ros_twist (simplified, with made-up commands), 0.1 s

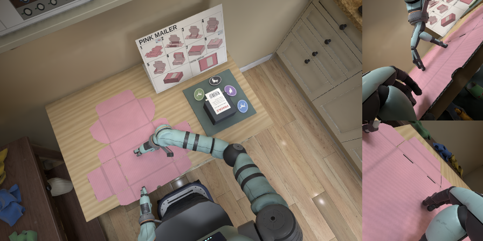R 462 28 883, 1 3 -100, 17 99 4, 81, tips 13 -11 103, 18 89 104, 3 90 105. L 290 113 874, 45 -7 -89, -88 15 -46, 21, tips 13 -16 90, 14 -62 92, 5 -37 62. Base. Camera 262 -54 1940, 24 -12 -96, -45 -89 0

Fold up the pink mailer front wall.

right_twist: {linear: {x: 0.000, y: 0.000, z: 0.000}, angular: {x: 0.00, y: 0.00, z: 0.00}}
right_gripper: {position: 0.081}
right_thumb: {thumb_x: 0.000, thumb_y: 0.000, thumb_z: 0.000}
right_index: {index_x: 0.000, index_y: 0.000, index_z: 0.000}
right_middle: {middle_x: 0.000, middle_y: 0.000, middle_z: 0.000}
left_twist: {linear: {x: 0.016, y: 0.007, z: -0.021}, angular: {x: 0.00, y: -0.07, z: -0.01}}
left_gripper: {position: 0.021}
left_thumb: {thumb_x: 0.000, thumb_y: 0.000, thumb_z: 0.000}
left_index: {index_x: 0.000, index_y: 0.000, index_z: 0.000}
left_middle: {middle_x: 0.000, middle_y: 0.000, middle_z: 0.000}
cmd_vel: {linear: {x: 0.000, y: 0.000}, angular: {z: 0.00}}
